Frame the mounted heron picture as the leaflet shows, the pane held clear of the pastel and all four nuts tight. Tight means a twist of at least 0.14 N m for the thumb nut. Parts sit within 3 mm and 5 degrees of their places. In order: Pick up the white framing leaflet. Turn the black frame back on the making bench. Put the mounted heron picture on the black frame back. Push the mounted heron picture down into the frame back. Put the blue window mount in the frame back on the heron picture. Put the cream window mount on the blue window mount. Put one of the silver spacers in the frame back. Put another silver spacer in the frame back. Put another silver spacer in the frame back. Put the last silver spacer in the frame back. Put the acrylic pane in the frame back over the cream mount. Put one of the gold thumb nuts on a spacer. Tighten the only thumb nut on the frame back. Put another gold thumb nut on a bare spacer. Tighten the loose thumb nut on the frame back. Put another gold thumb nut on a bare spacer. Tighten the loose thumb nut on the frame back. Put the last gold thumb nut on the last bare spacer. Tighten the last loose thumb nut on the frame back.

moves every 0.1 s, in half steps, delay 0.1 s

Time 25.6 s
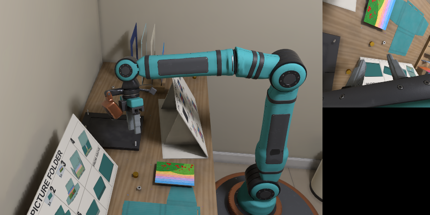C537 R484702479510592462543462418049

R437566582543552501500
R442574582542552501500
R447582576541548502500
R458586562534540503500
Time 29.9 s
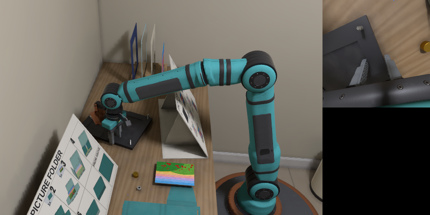C537 R463744510499600500448500414038

hold
R497496502500512500500
R492496502500522500500
R486498504500532500500
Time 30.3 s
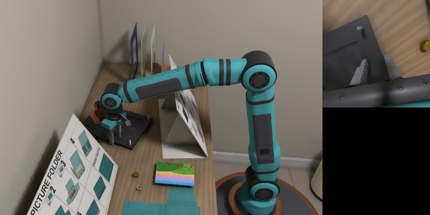C537 R462744510499600500447500415038

R484498505500538500500
R483496507500542500500
R483496508500542500500
R482496510500542500500
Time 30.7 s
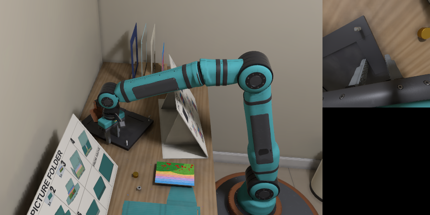C537 R459744511500600500433500426040

R483496511501542501500
R480496512501544501500
R478496510500544500500
R477496510500544500500
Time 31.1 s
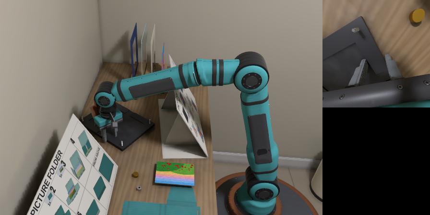C537 R456744512500600501419500441041

R476496510500542500500
R475496510499542502500
R477496513499542502500
R476496513500542500500
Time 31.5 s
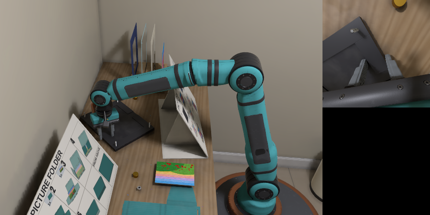C537 R452744514500600500409500459042

R476496516500544500500
R477498517500542500500
R478498518500542500500
R479498519500542500500
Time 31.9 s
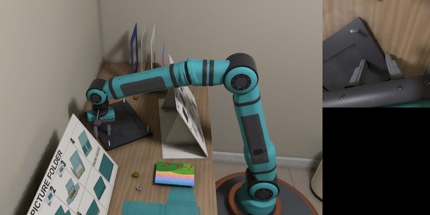C537 R448744517500600500402500478043

R479498522502544500500
R482498524500544500500
R482498524500542500500
R487496522500538500500
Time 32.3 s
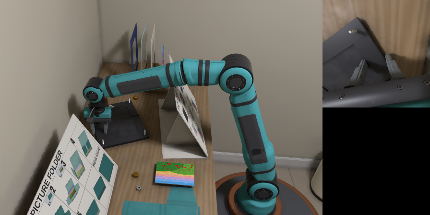C537 R444744520500600500400500499043

R490496516500532500500
R493496510
R498496504500516500500
R500496502
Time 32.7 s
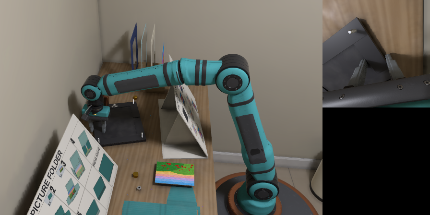C537 R442744523500600500401500512044

hold
hold
R502496502500510500500
R503496504500516500500
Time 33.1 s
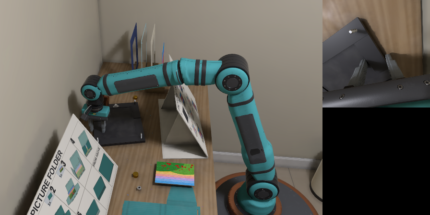C537 R442744523500600501401500514043

R503496508500520500500
R504496510500522500500
R504496509500522500500
R504496507500522502500
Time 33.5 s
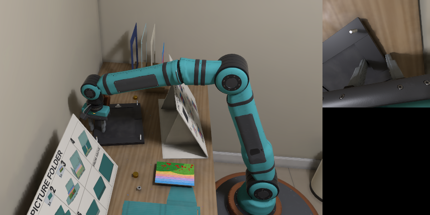C537 R442744524501600500402500521043

hold
R503496503500512500500
hold
hold
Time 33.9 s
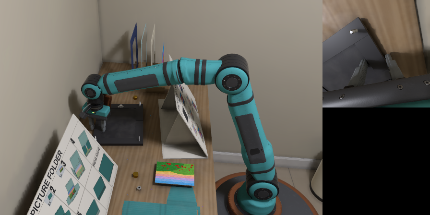C537 R442744525500600501404500527043

R504496499
hold
hold
R504496499500506500514
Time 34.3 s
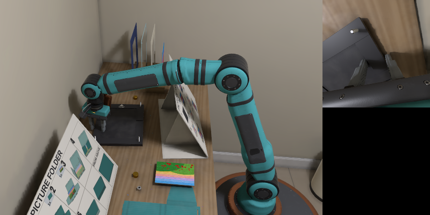C537 R442744525500600501404500527042

hold
hold
hold
hold
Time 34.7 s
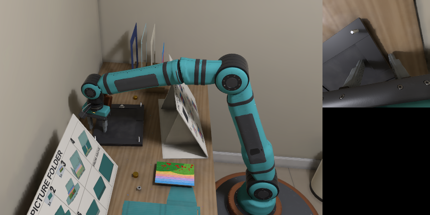C537 R442743525500600501404500529056

hold
R502494499
R502482499
R504466499
R504448499
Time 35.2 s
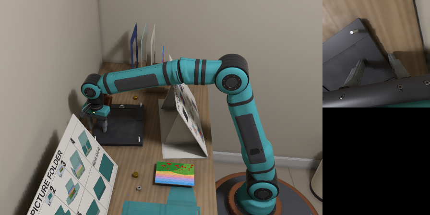C537 R442743525500600501404500529056

R503440497
R503442497
R504452499
hold
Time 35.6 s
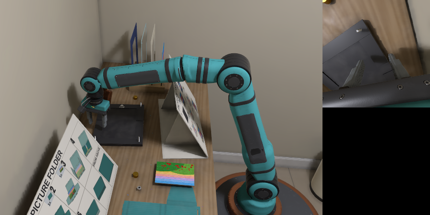C537 R442735525500600501404500529056

R502482501
hold
R502496499
hold
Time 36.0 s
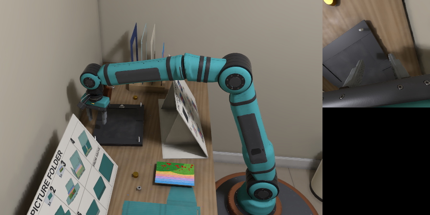C537 R442731525500600501404500529056

hold
R507488510500490500503
R513474523501478502497
R522458539502462501500
R528446553502450501493
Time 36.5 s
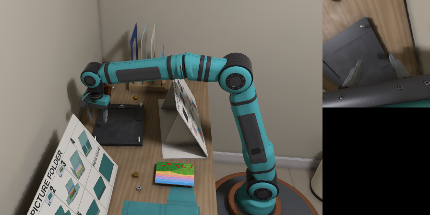C537 R443729527500600501403500523053

R533436565502440502500
R535430572504434501500
R537426579504432502500
R537426580504430502496
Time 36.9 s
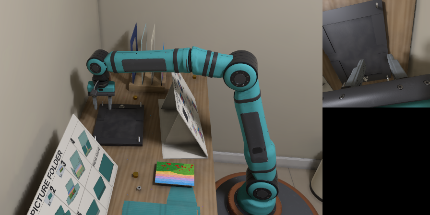C537 R448720537499600502401499489051

R540426581504430501500
R543424581504430501500
R545422581504430501500
R547424581502430501495
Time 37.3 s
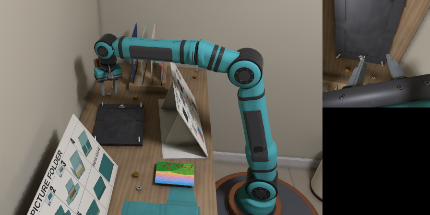C537 R454708550497600503412499452047

R547424581502428501500
R548424579503428500500
R546424579503430500500
R547424576503430500496
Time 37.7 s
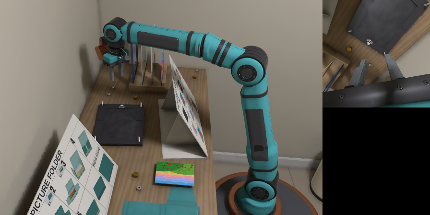C537 R461696564496600502439499421042

R548424579500430500500
R550424580500428500500
R553426577500428500500
R556430576500428500496
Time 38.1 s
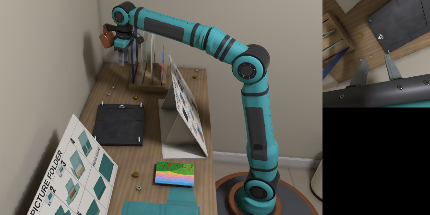C537 R468684577495600501474499403038

R559432575502430502500
R559436578502430502500
R565438578502430502500
R569444581500430500496
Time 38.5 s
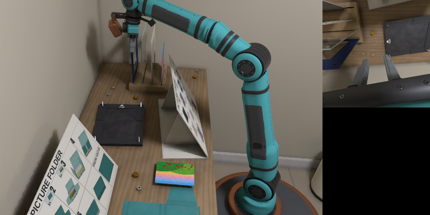C537 R477673589494600499514500401034

R576452582500430498500
R581462585501428498500
R589472584503428497500
R593480584504428497500
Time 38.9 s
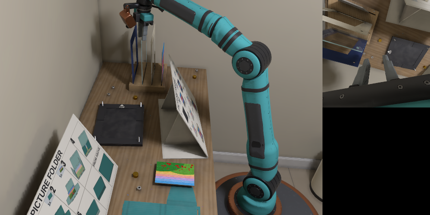C537 R489666602495600497552500415030

R596488582503430495500
R595496585502430494500
R591508585503430494500
R586520585502430496500
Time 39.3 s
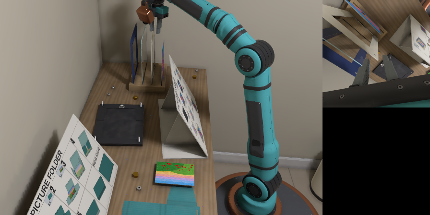C537 R504664616498600497581500442030

R573538584503430498500
R558558583504432498500
R535580572504442499500
R516592558504456499500
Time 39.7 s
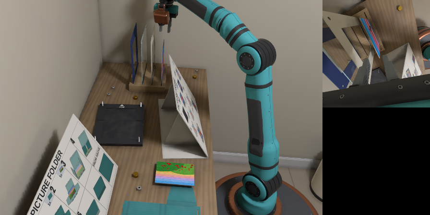C537 R515671630500600498597500477030

R505588534504474499500
R500570516502486500500
R500544504
R498522500
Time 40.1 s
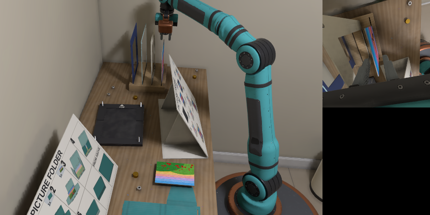C537 R516685636500600499600500493030

hold
hold
hold
R502498498
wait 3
